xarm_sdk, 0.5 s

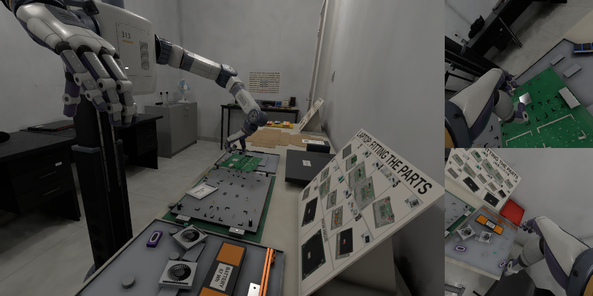R 414 -428 330, 0 0 -100, 100 0 0, 96, tips 15 -12 123, 21 106 124, 4 106 125, -13 107 122, -28 104 102. L 417 306 30, 0 0 -100, 100 -7 0, 24, tips 16 -20 106, 16 -74 107, 7 -43 74, -10 -40 66, -21 -39 59. Base. Camera 693 -665 380, -32 90 -30, 94 34 3
right.set_servo_cartesian([413.7, -427.5, 330.4, -179.9, 0.0, 90.0])
right.set_gripper_position(850)
right.move_thumb(14.9, -11.9, 123.1)
right.move_index(21.1, 105.6, 124.2)
right.move_middle(3.9, 106.2, 125.3)
right.move_ring(-12.6, 106.7, 121.6)
right.move_little(-28.1, 104.4, 102.2)
left.set_servo_cartesian([417.3, 305.7, 30.2, 180.0, 0.1, 85.8])
left.set_gripper_position(209)
left.move_thumb(16.3, -20.1, 106.3)
left.move_index(16.5, -73.8, 107.2)
left.move_middle(6.6, -43.5, 74.1)
left.move_ring(-9.8, -40.0, 65.7)
left.move_little(-21.1, -39.3, 59.4)
base.move(0.0, 0.0, 0.0)

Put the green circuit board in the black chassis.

right.set_servo_cartesian([413.6, -427.6, 330.3, -179.9, 0.0, 90.0])
left.set_servo_cartesian([419.0, 306.3, 9.0, 180.0, 0.1, 85.5])
left.set_gripper_position(172)
left.move_thumb(16.3, -22.4, 106.2)
left.move_index(16.5, -71.7, 107.1)
left.move_middle(5.5, -43.5, 74.2)
left.move_ring(-9.8, -40.0, 65.4)
left.move_little(-21.5, -39.3, 59.8)
